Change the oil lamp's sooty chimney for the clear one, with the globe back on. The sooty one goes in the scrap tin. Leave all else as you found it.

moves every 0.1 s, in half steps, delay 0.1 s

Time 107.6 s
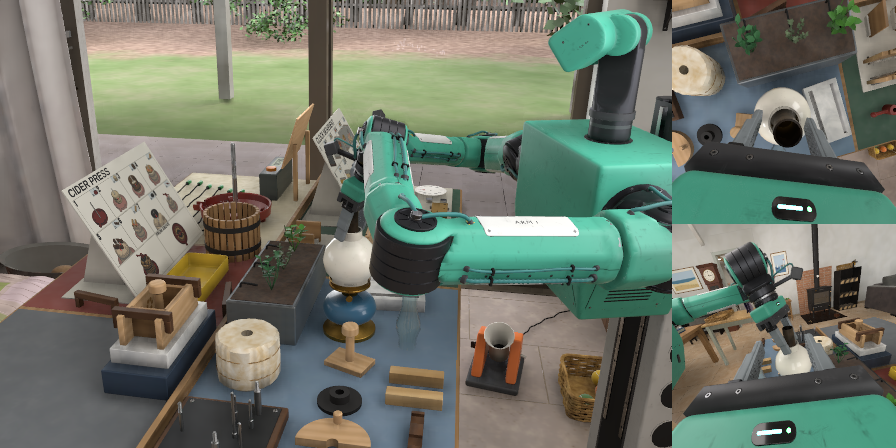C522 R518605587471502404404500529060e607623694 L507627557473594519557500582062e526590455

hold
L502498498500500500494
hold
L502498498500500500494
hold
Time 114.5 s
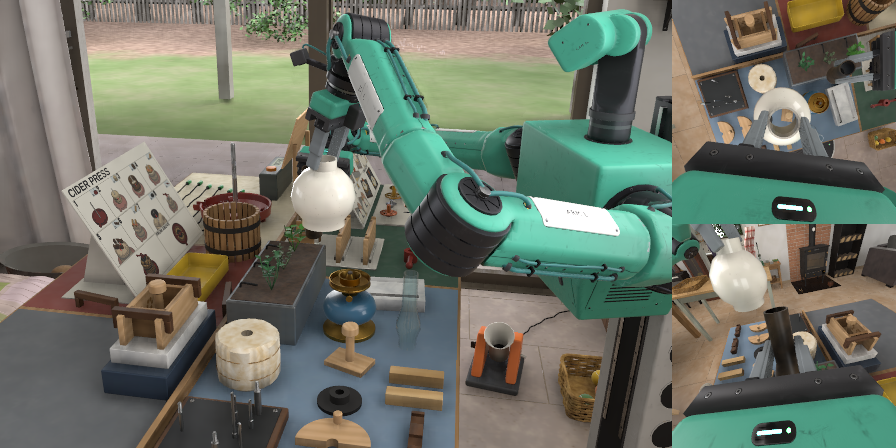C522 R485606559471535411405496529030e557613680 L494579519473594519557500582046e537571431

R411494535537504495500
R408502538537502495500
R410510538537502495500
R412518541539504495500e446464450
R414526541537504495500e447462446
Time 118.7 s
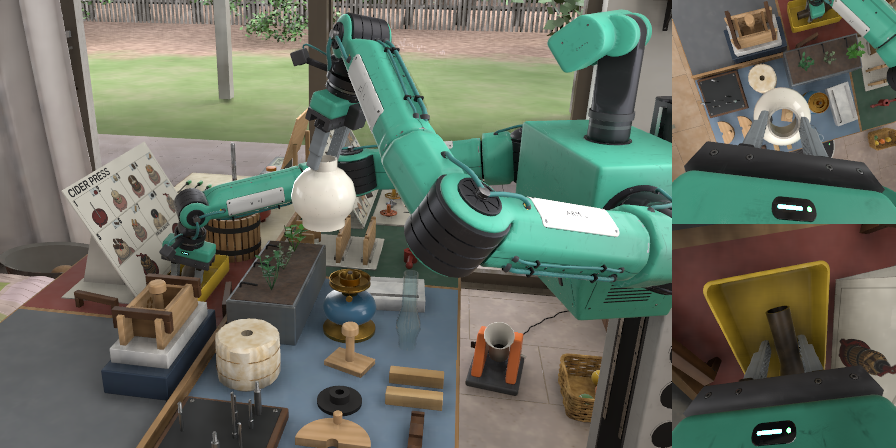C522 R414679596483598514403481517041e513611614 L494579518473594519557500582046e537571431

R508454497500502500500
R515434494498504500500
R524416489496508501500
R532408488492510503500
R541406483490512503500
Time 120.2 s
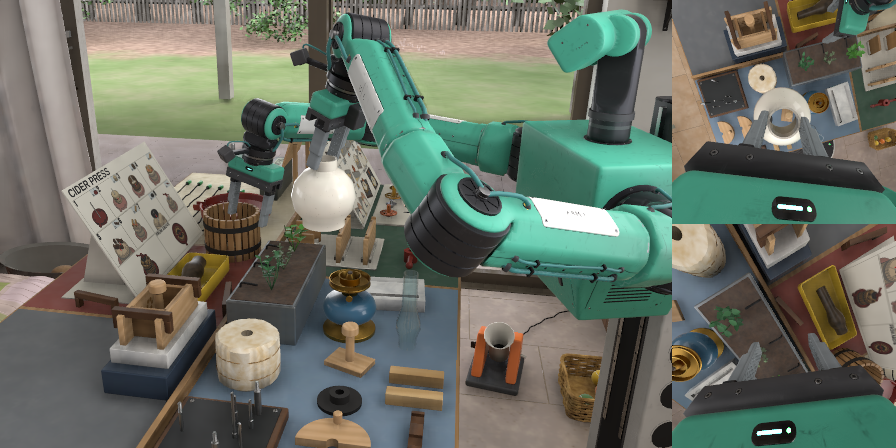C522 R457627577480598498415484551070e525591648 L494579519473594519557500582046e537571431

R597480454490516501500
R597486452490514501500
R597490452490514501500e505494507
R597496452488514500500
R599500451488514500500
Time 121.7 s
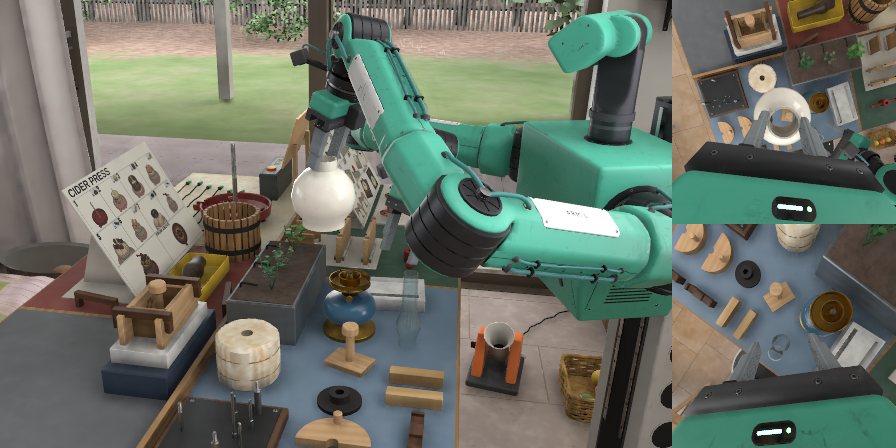C522 R532633541471594480443499582070e520592640 L494579518473594519557500582046e537571432

R519510492
hold
hold
hold
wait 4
R502506500
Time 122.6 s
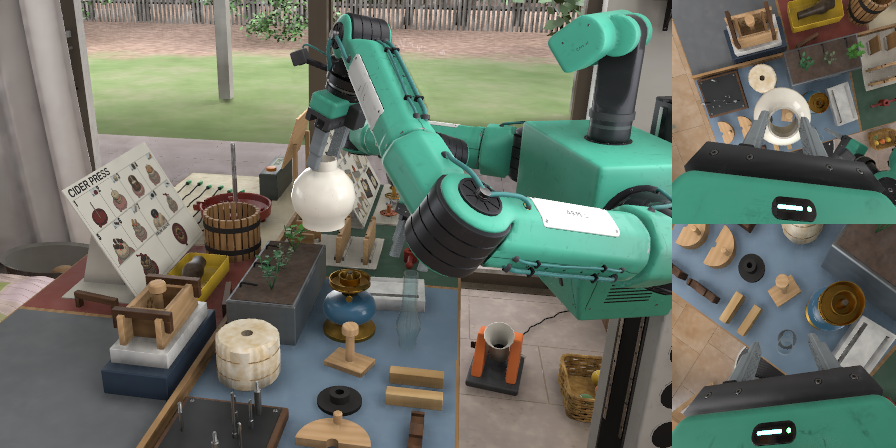C522 R535635539471594480443500582070e518594636 L494579518473594519557500582046e537571431

R504516501
R506530501
R506540499500500500494
R506546499
R504546501500500502494
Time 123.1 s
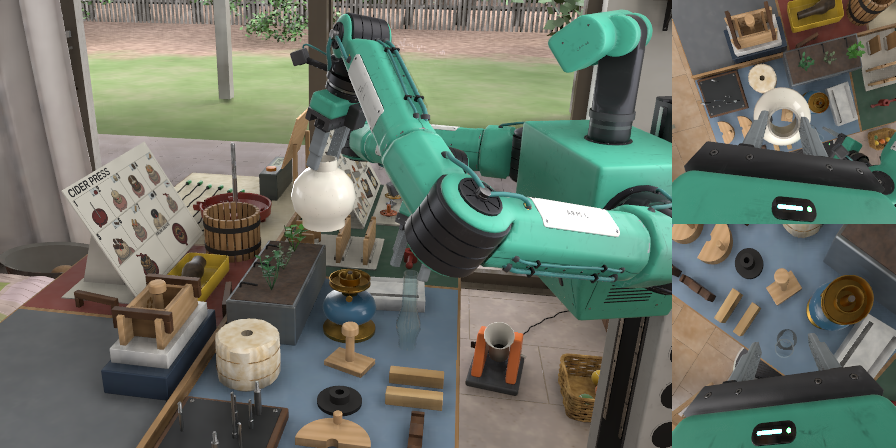C522 R536641539472594480443500582065e518598636 L494579518473594519557500582046e537571431

R502536500
R502526500500500500494
R502516498
R502508498500500500497
hold
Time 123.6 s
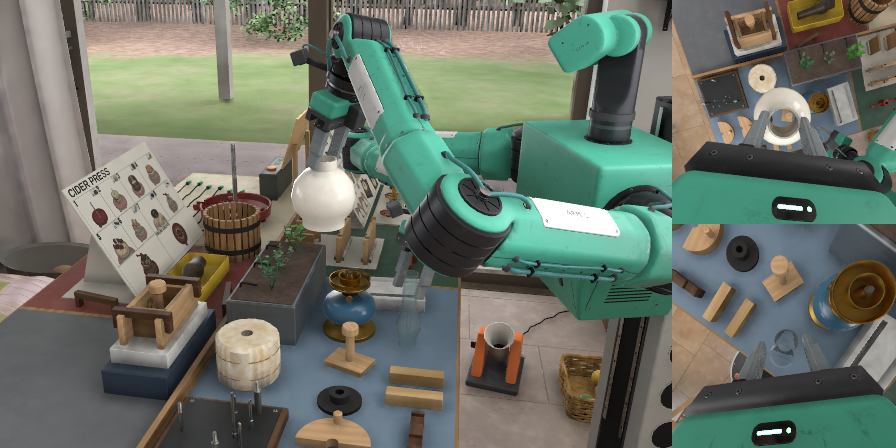C522 R536651539471594481443500582053e519605636 L494579518473594519557500582046e537571431

hold
R504498501500500500494
hold
R502498500500500500494
hold
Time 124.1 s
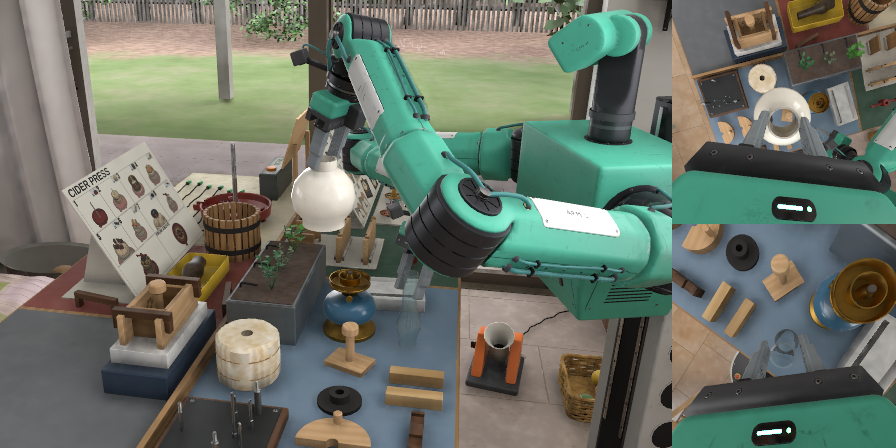C522 R536651539471594480443500582044e519605636 L494579518473594519557500582046e537571431

R502498500500500500494
hold
R502498498500500500494
hold
R502500500500500500494
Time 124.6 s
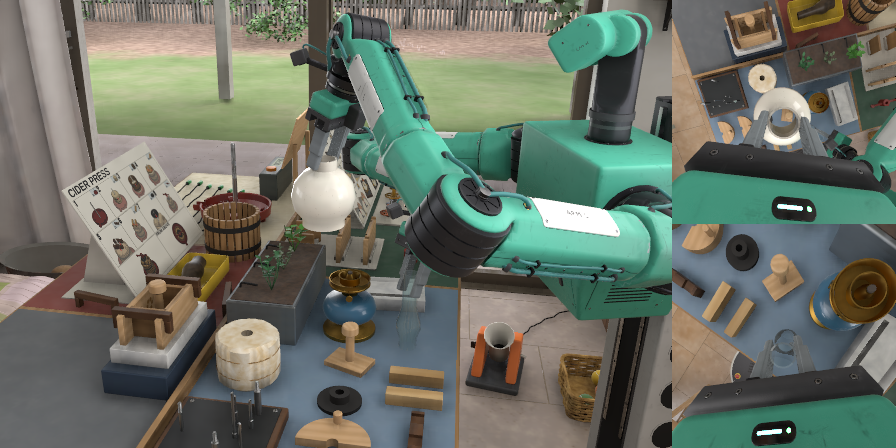C522 R536651539471594480443500582028e519605636 L494579518473594519557500582046e537571431

hold
hold
hold
R502490500
R502480500
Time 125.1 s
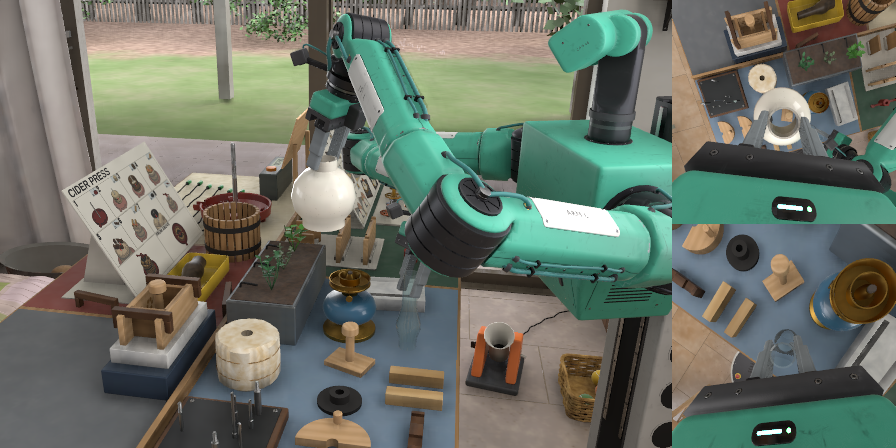C522 R536651539472594480443500582028e519606636 L494579518473594519557500582046e537571431

R500462498
R500444500500502502500e498458498
R496428503500506502500
R489416507500508500500
R478412511500510500500
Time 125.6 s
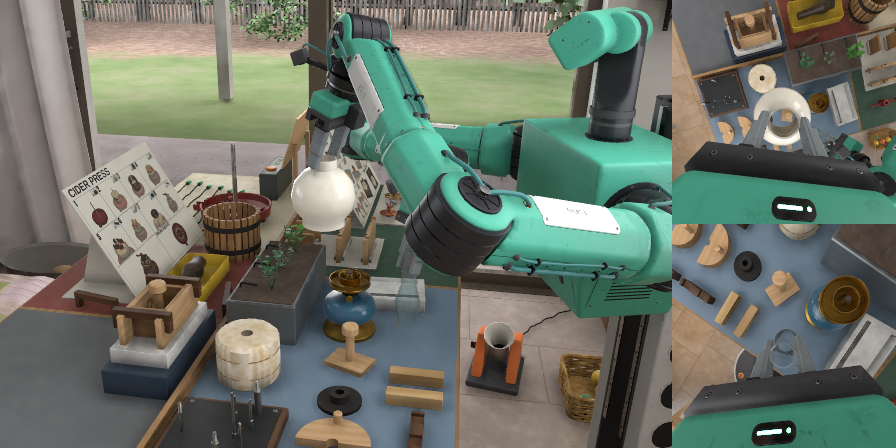C522 R535637540470594481446500584028e518597636 L494579518473594519557500582046e537571431

R467412518500512500500
R459420523500512500500
R450426528500512500500
R441438533500512500500
R434450538502514502500
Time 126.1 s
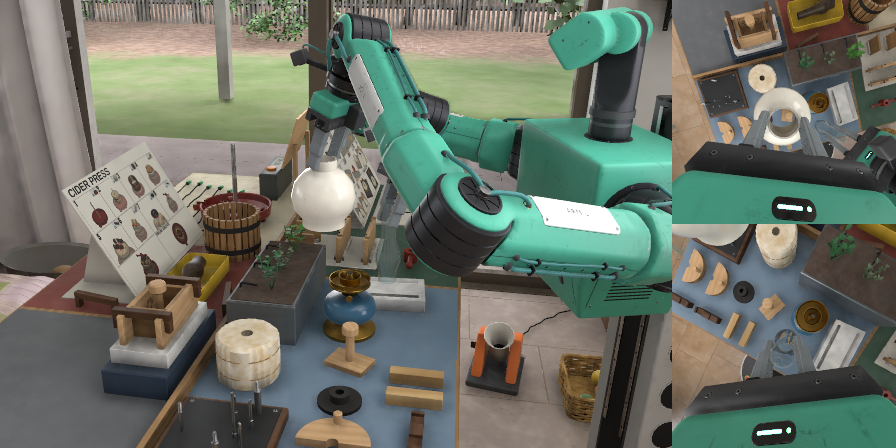C522 R523615546469594484455501589028e522585642 L494579518473594519557500582046e537571431

R434472540502512502500
R439490536500508502500e520506531
R454502526500506500500e515510526
R474506517500504500500e508508513
R491504507
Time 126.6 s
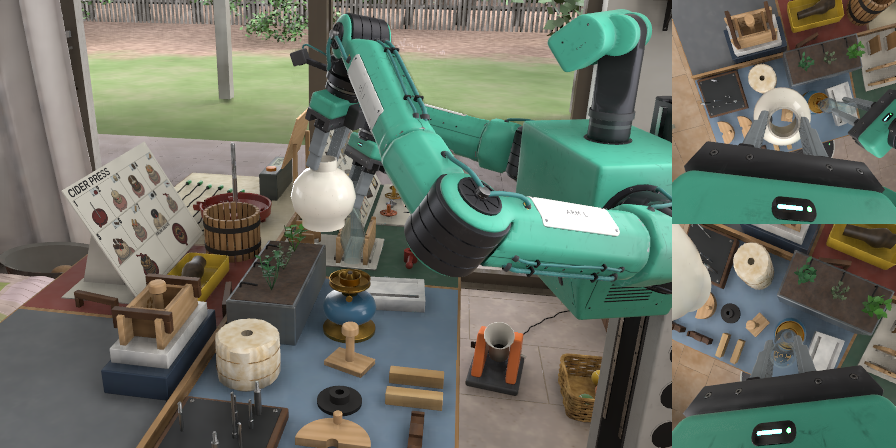C522 R507611555468594487463500593028e527584651 L494579519473594519557500582046e537571431

R500500500
hold
hold
hold
R504504499
R506512499
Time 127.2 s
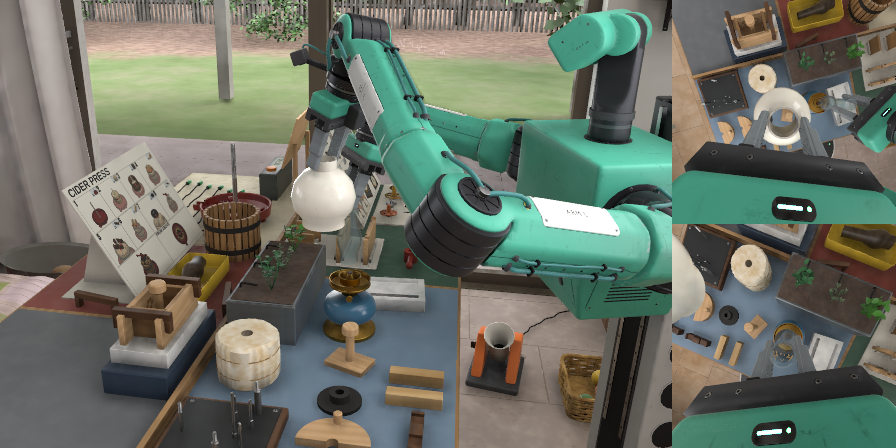C522 R506611556468594487463500593028e527585652 L494579518473594519557500582046e537571431

R504524501
R504532501
R504532501
R504530501
R502526498
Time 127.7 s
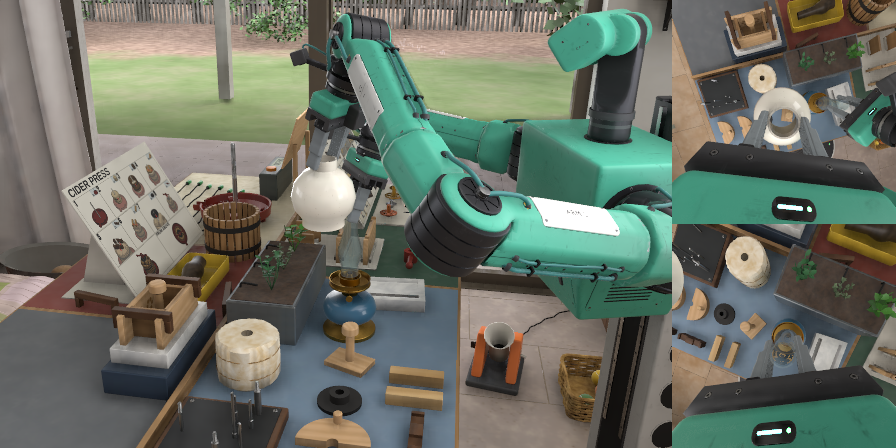C522 R507619556468594487463500593028e528589653 L494579518473594519557500582046e537571431

R502518498
R502512498
R502506498
hold
R502504500
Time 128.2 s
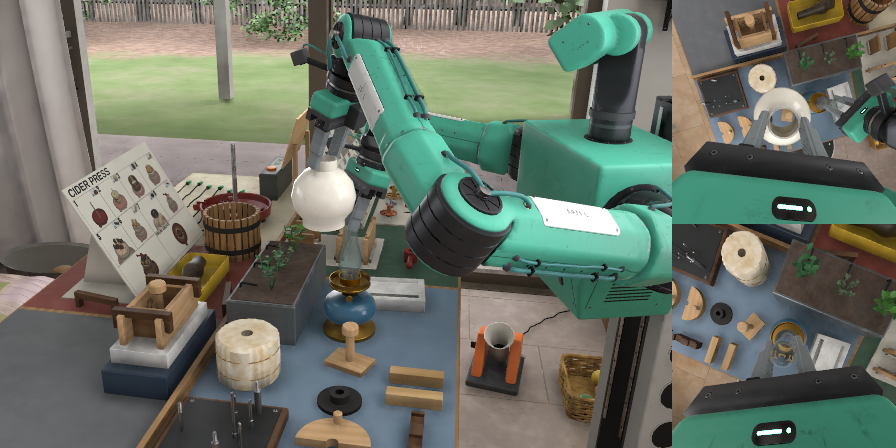C522 R507623556467594487463500593028e528591653 L494579519473594519557500582046e537571431

R502504500500500500500
hold
R502504498500500500531
hold
hold
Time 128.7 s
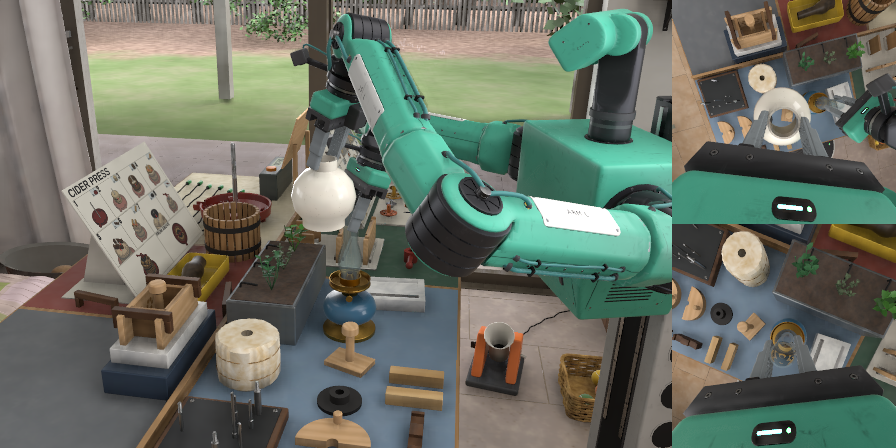C522 R507624556467594487464500593040e528591654 L494579518473594519557500582046e537571431

hold
hold
R502490498
R502482500
R502464500
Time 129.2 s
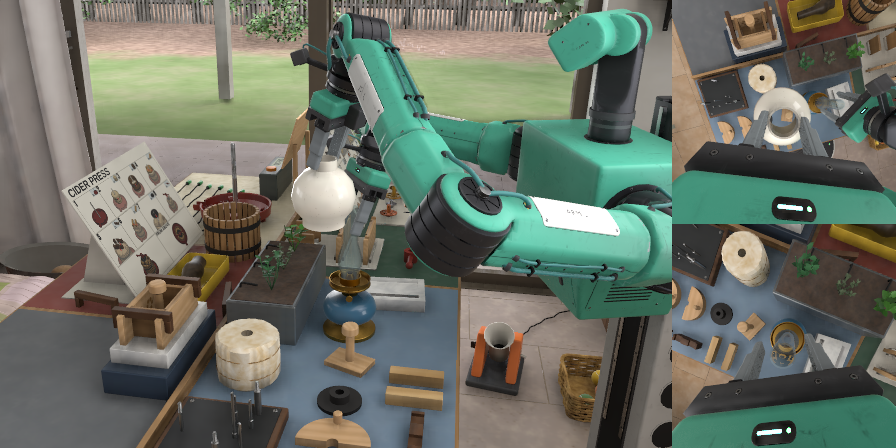C522 R507623556467594487463500593059e528592653 L494579519473594519557500582046e537571431

R503444506
R505434523
R506436543 L504496501
R507454570 L507496509
R508474588e561500571 L510496519
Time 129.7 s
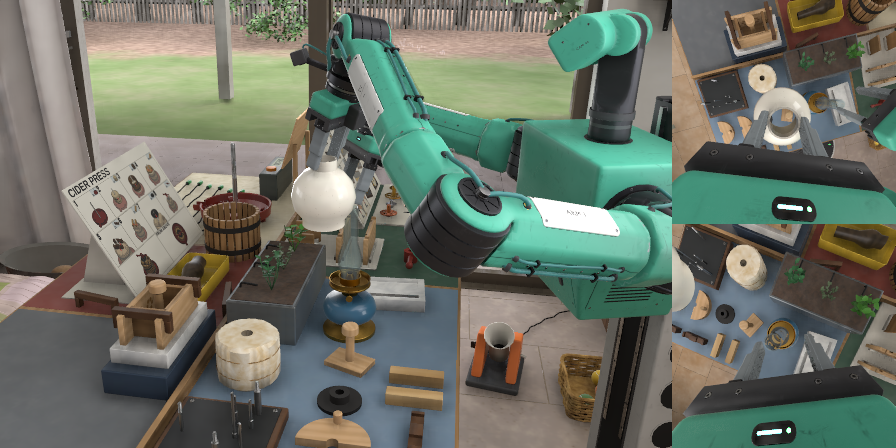C522 R507608563467594487463500593059e531585657 L494579519473594519557500582046e537571431

R509488598 L517496539
R509494602 L524496560
R509500600 L530496575
R510500594502500500500 L531496583
R508500574 L533498585
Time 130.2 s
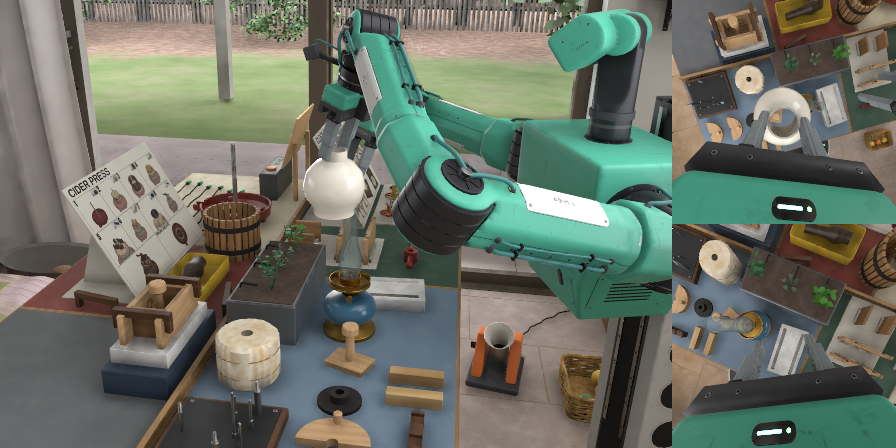C522 R509606591467594487463500593059e552589678 L499579534473594519557500582046e534569441

R506500549 L534504581e490484563
R503500525 L529518570
R501498506 L524532560
L519552541
L512570520
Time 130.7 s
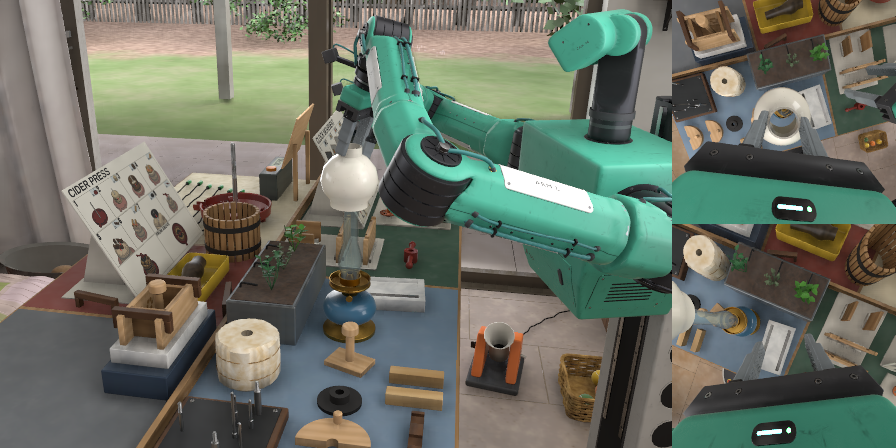C522 R509606601467594487463500593059e563591685 L507585555473594519557500582046e530566458

L505578505
L502576498
L504572497
L504564499e495532489
L504554499
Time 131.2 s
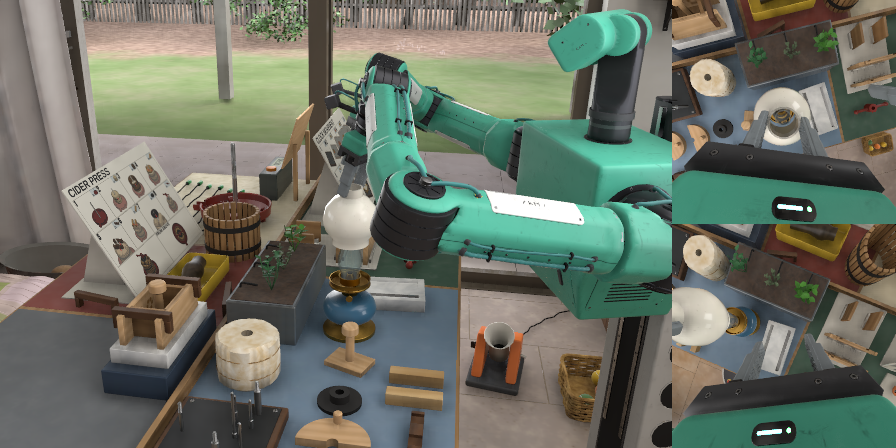C522 R509606601467594487463500593059e563591685 L507606556473594519557500582046e527578457

L502548498
L502544498
L503542496
L503538496
L502534498
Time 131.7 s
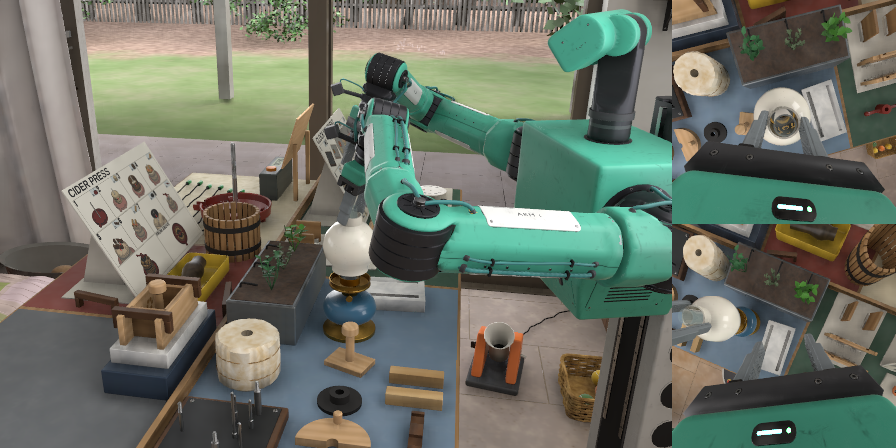C522 R509606601467594487463500593059e563591685 L507620557473594519557500582046e526585455

L502528498
L504520499
L502512498
L502506498
hold
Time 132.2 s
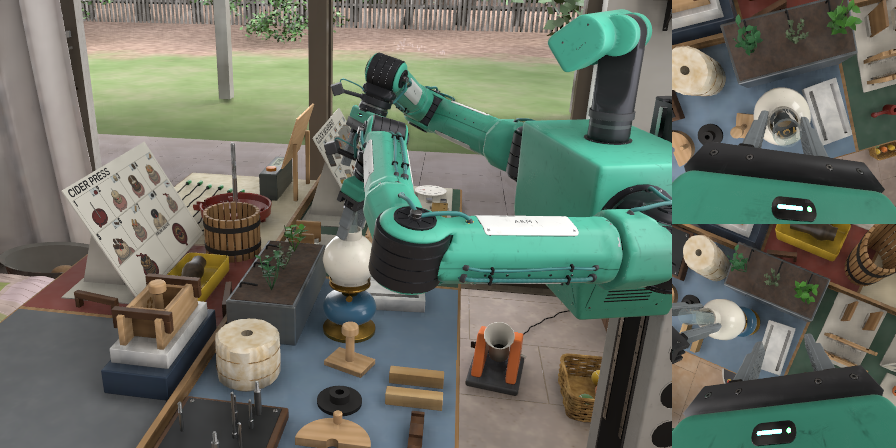C522 R509606601467594487463500593059e563591685 L507627557473594519557500582046e526590455

hold
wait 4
R504496497
hold
hold
hold
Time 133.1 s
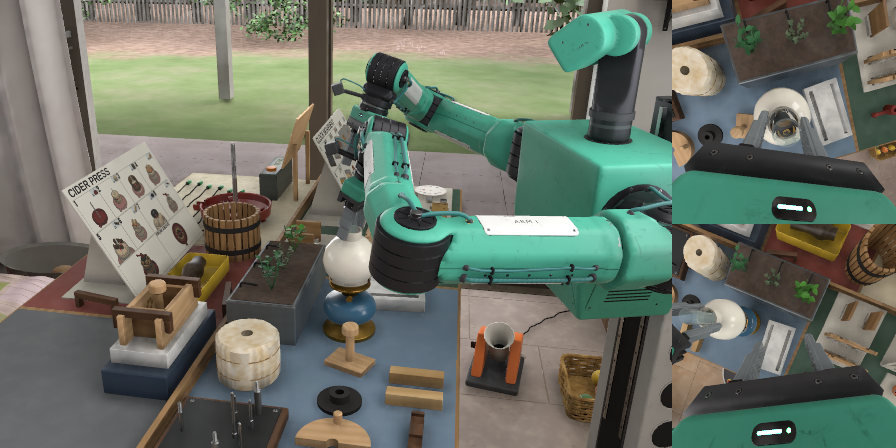C522 R510606601467594487463500593059e563591685 L507627557472594519557501582046e526590455

L502500498502500500524
hold
hold
R502498498
L502496498
L502492498
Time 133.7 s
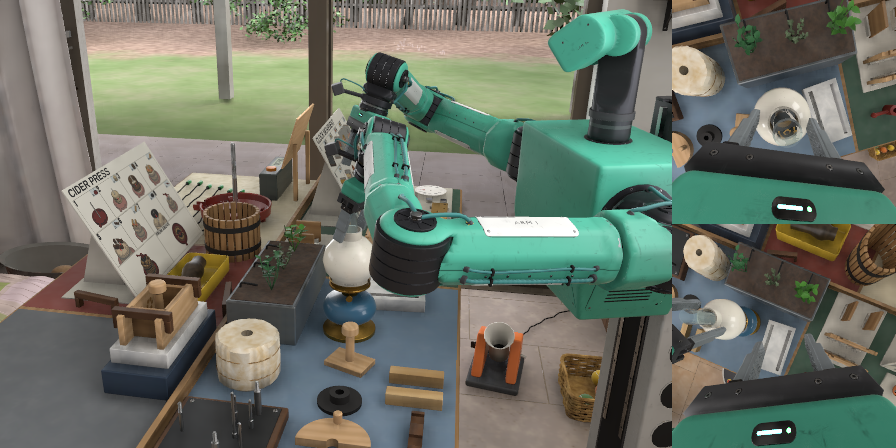C522 R510606601467594487463500593059e563591685 L507627557472594519557500582070e526590454

L502480498
L502462498
L505444495
L507428491
L515424482
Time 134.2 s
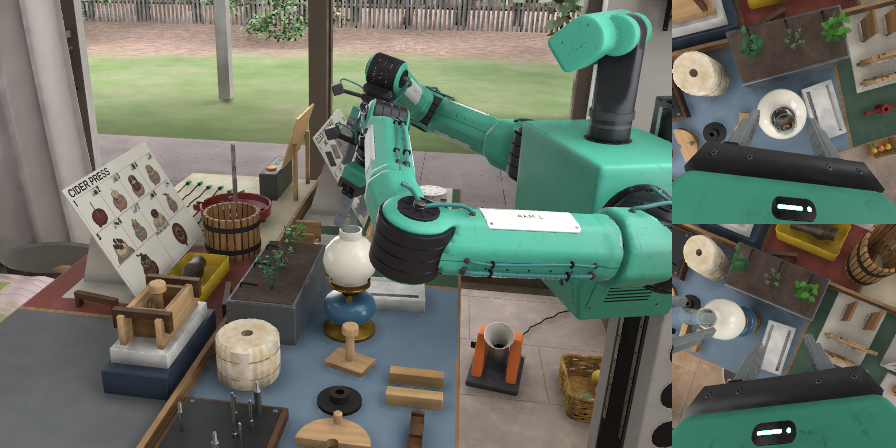C522 R510606601467594487463500593059e563591685 L507617556472594520557500582070e526586455

L527428465
L539440449
L547458434e517478446
L552472428e520484438
L552482428
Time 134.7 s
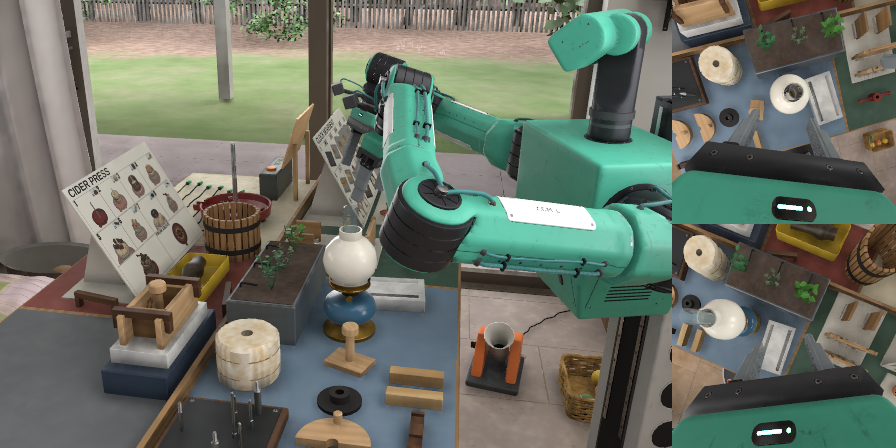C522 R510606601467594487463500593059e563591685 L517601544472594520557500582070e530577446

L542494441
L530498460
L517500478
L509498491
hold
